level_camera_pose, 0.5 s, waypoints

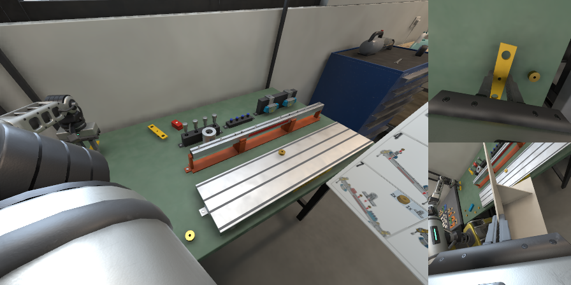R 490 124 101, -56 71 42, 83 49 28, 3. L -487 476 457, -3 100 -2, -95 -4 -30, 27. Base. Head 43 43. Camera 508, 0 68 73, 100 0 0
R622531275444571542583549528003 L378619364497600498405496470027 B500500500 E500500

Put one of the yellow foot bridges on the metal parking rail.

R622531275444571542583549528000 L399590363497600498406497466017
